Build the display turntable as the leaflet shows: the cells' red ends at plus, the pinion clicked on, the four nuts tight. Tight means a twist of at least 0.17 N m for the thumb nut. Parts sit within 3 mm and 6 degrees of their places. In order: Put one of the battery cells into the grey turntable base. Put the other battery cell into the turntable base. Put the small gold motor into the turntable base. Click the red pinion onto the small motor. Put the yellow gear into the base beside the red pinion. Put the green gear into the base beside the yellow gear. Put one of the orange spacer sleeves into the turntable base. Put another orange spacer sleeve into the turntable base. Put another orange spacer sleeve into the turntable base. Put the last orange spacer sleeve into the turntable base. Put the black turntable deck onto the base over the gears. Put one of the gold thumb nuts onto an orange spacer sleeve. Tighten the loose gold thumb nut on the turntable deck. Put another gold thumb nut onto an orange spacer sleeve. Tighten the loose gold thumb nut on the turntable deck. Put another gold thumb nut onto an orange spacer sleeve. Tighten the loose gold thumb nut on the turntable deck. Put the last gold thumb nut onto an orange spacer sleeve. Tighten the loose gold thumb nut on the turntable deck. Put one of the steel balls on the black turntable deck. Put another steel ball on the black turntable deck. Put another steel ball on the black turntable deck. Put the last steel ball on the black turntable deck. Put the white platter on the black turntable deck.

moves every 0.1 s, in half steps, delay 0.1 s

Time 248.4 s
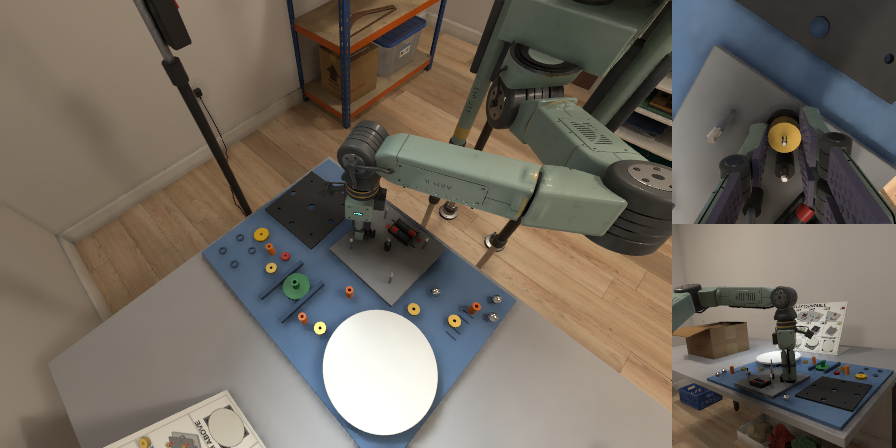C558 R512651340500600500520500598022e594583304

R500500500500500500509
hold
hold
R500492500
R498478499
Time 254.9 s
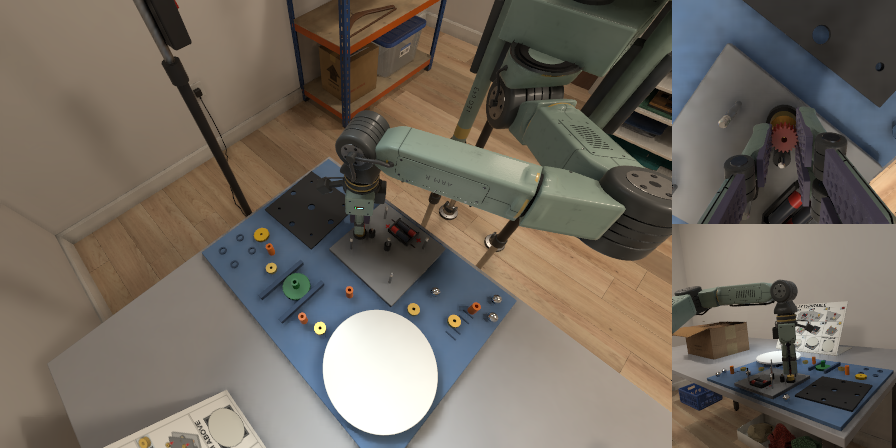C558 R511647341500600500513500599018e594586303

hold
hold
hold
R502504501
R502510501
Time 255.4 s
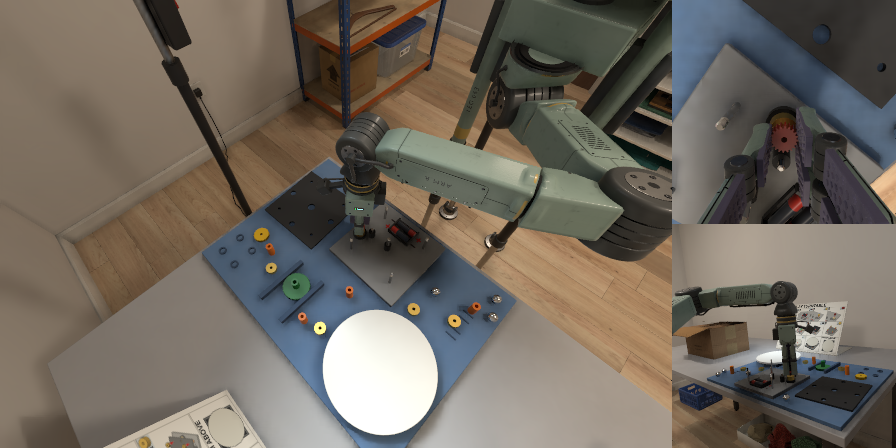C558 R511648340500600500513500599018e594586303

R501514498
R501514498
hold
R500512500
hold
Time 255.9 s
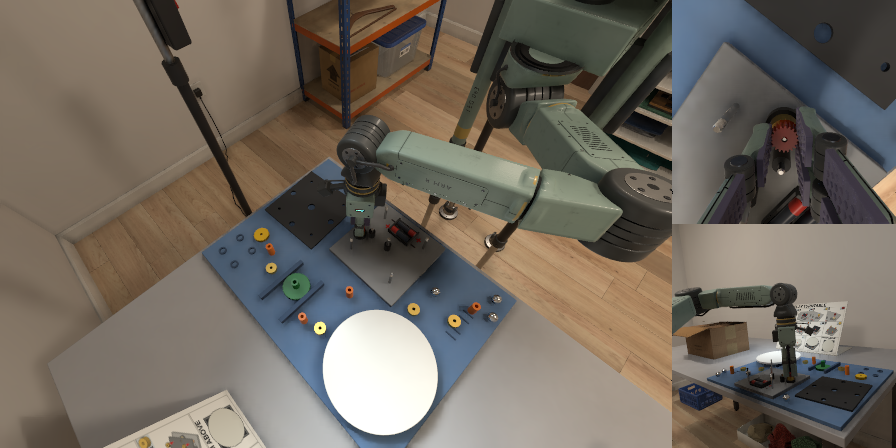C558 R511649340500600500513500599017e594586303

hold
R500506500
R500502500
R499496502
R497492500
hold
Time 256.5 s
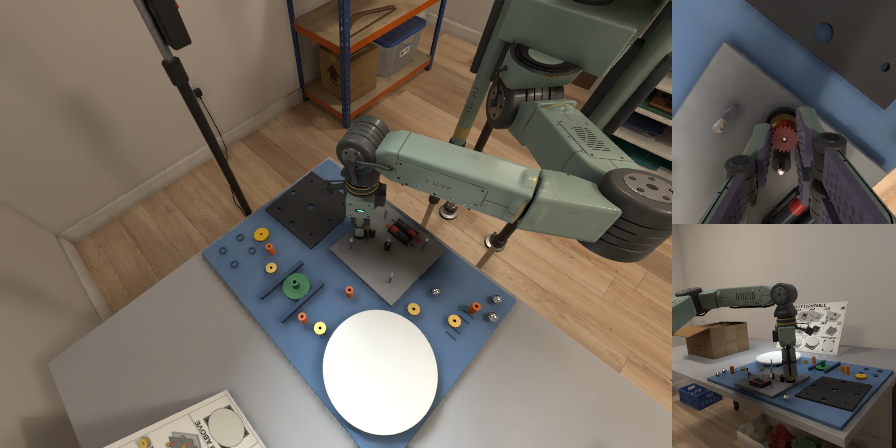C558 R511648340500600500513500599017e594586303

R499496502
hold
hold
hold
R500504500
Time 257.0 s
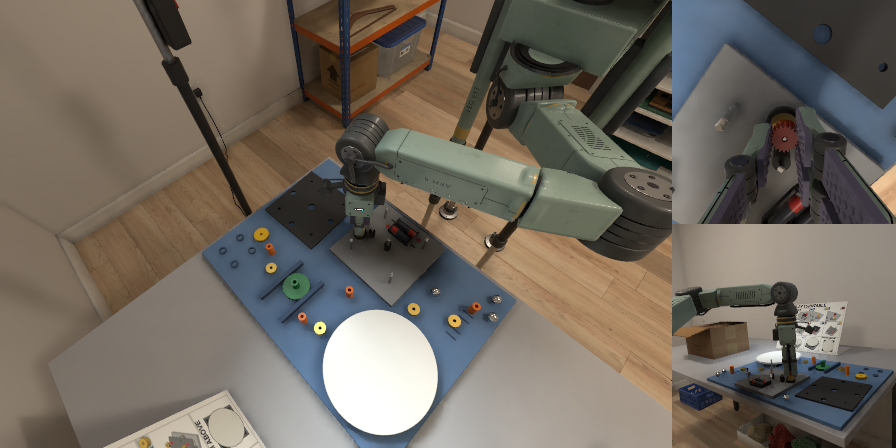C558 R511648340500600500513500599017e593586303

R500506500
R500506500
hold
hold
hold
R500500500500500500529
